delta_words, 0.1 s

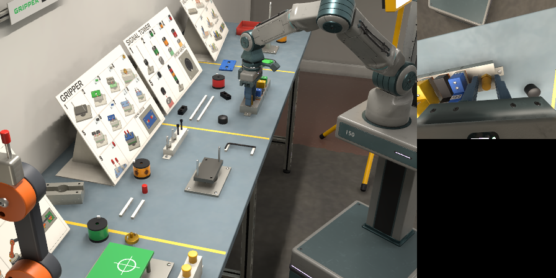R 150 853 1747, 0 100 0, -39 0 -92, 34. Base. Camera 899, 0 50 86, 100 0 0

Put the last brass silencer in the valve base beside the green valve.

R up 13 B500500500
